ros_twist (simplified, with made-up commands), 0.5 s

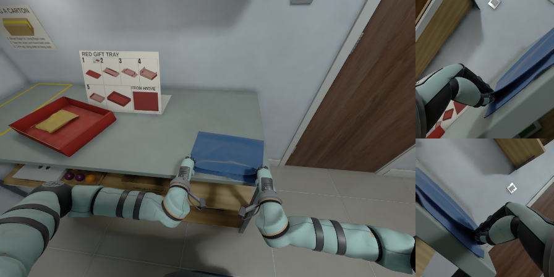R 502 -115 804, 71 0 -71, 71 0 71, 0, tips 13 30 106, 18 40 105, 3 39 106. L 513 128 804, 71 0 -70, -70 -1 -71, 0, tips 13 -30 105, 18 -42 105, 4 -42 106. Base. Head 8 36. Camera 178 12 1311, 67 11 -73, 14 -99 -3

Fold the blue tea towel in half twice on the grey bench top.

right_twist: {linear: {x: 0.043, y: -0.001, z: 0.044}, angular: {x: -0.01, y: 0.07, z: 0.00}}
right_gripper: {position: 0.000}
right_thumb: {thumb_x: 0.000, thumb_y: 0.000, thumb_z: 0.000}
right_index: {index_x: 0.000, index_y: 0.000, index_z: 0.000}
right_middle: {middle_x: 0.000, middle_y: 0.000, middle_z: 0.000}
left_twist: {linear: {x: 0.038, y: 0.000, z: 0.042}, angular: {x: 0.01, y: 0.07, z: 0.00}}
left_gripper: {position: 0.000}
left_thumb: {thumb_x: 0.000, thumb_y: 0.000, thumb_z: 0.000}
left_index: {index_x: 0.000, index_y: 0.000, index_z: 0.000}
left_middle: {middle_x: 0.000, middle_y: 0.000, middle_z: 0.000}
cmd_vel: {linear: {x: 0.000, y: 0.000}, angular: {z: 0.000}}
head: {pan: 0.00, tilt: 0.00}
